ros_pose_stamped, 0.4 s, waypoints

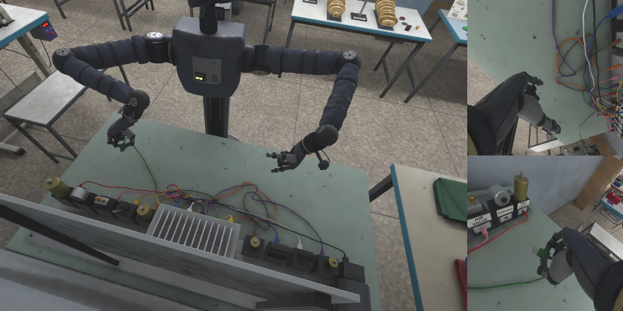R 457 -282 115, 25 7 -97, 25 -97 0, 5, tips 18 32 107, 18 59 108, 7 45 62, -10 43 56, -22 41 51. L 466 314 155, 9 -94 -34, 3 -33 94, 71, tips 15 12 123, 15 -105 124, 7 -43 74, -10 -40 66, -22 -39 60. Base. Camera 944 188 862, -57 -3 -82, -13 99 5
right_pose: {position: {x: 0.4567, y: -0.2824, z: 0.1148}, orientation: {x: -0.984, y: -0.124, z: -0.130, w: 0.018}}
right_gripper: {position: 0.0048}
right_thumb: {thumb_x: 0.0185, thumb_y: 0.0323, thumb_z: 0.1068}
right_index: {index_x: 0.0181, index_y: 0.0594, index_z: 0.1084}
right_middle: {middle_x: 0.0065, middle_y: 0.0448, middle_z: 0.0625}
right_ring: {ring_x: -0.0100, ring_y: 0.0432, ring_z: 0.0561}
right_little: {little_x: -0.0218, little_y: 0.0415, little_z: 0.0510}
left_pose: {position: {x: 0.4659, y: 0.3138, z: 0.1546}, orientation: {x: 0.816, y: 0.040, z: 0.027, w: 0.576}}
left_gripper: {position: 0.0707}
left_thumb: {thumb_x: 0.0150, thumb_y: 0.0119, thumb_z: 0.1230}
left_index: {index_x: 0.0151, index_y: -0.1047, index_z: 0.1240}
left_middle: {middle_x: 0.0067, middle_y: -0.0430, middle_z: 0.0741}
left_ring: {ring_x: -0.0095, ring_y: -0.0405, ring_z: 0.0656}
left_little: {little_x: -0.0216, little_y: -0.0387, little_z: 0.0598}
base: {forward: 0.0000, left: 0.0000, turn_left: 0.000}

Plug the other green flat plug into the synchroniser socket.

right_pose: {position: {x: 0.5052, y: -0.3197, z: 0.1025}, orientation: {x: -0.991, y: -0.032, z: -0.128, w: 0.001}}
right_gripper: {position: 0.0000}
right_thumb: {thumb_x: 0.0193, thumb_y: 0.0511, thumb_z: 0.0965}
right_index: {index_x: 0.0225, index_y: 0.0408, index_z: 0.0956}
right_middle: {middle_x: 0.0065, middle_y: 0.0448, middle_z: 0.0624}
right_ring: {ring_x: -0.0102, ring_y: 0.0435, ring_z: 0.0560}
right_little: {little_x: -0.0214, little_y: 0.0415, little_z: 0.0510}
left_pose: {position: {x: 0.4661, y: 0.3140, z: 0.1545}, orientation: {x: 0.816, y: 0.040, z: 0.027, w: 0.576}}
left_gripper: {position: 0.0706}
left_thumb: {thumb_x: 0.0151, thumb_y: 0.0120, thumb_z: 0.1230}
left_index: {index_x: 0.0147, index_y: -0.1058, index_z: 0.1233}
left_middle: {middle_x: 0.0066, middle_y: -0.0430, middle_z: 0.0742}
left_ring: {ring_x: -0.0096, ring_y: -0.0399, ring_z: 0.0651}
left_little: {little_x: -0.0215, little_y: -0.0387, little_z: 0.0599}
